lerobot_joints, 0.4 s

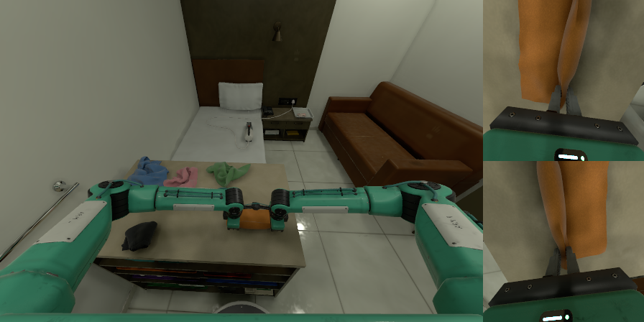R joints 68 37 -104 109 60 -71 -9, 478 -141 818, 5 0 -100, 100 -4 5, 12. L joints 64 22 -99 100 60 -77 -9, 485 30 817, 5 1 -100, -100 5 -5, 11. Torso joints 723. Base. Head 0 42. Camera 137 0 1521, 74 0 -67, 0 -100 0
{"right_j1.pos": 68.2, "right_j2.pos": 37.2, "right_j3.pos": -103.9, "right_j4.pos": 108.5, "right_j5.pos": 60.3, "right_j6.pos": -70.7, "right_j7.pos": -8.8, "right_grip.pos": 11, "left_j1.pos": 64.4, "left_j2.pos": 22.2, "left_j3.pos": -98.7, "left_j4.pos": 100.1, "left_j5.pos": 59.5, "left_j6.pos": -77.0, "left_j7.pos": -9.1, "left_grip.pos": 10, "t1.pos": 723.1, "forward.pos": 0.0, "left.pos": 0.0, "turn_left.pos": 0.0, "pan.pos": 0.1, "tilt.pos": 42.1}

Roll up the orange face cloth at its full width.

{"right_j1.pos": 69.4, "right_j2.pos": 35.6, "right_j3.pos": -102.9, "right_j4.pos": 102.3, "right_j5.pos": 73.0, "right_j6.pos": -71.9, "right_j7.pos": -16.7, "right_grip.pos": 6, "left_j1.pos": 65.3, "left_j2.pos": 20.9, "left_j3.pos": -96.9, "left_j4.pos": 93.8, "left_j5.pos": 71.2, "left_j6.pos": -78.4, "left_j7.pos": -16.7, "left_grip.pos": 6, "t1.pos": 723.5, "forward.pos": 0.1, "left.pos": 0.0, "turn_left.pos": 0.0, "pan.pos": 0.2, "tilt.pos": 42.0}
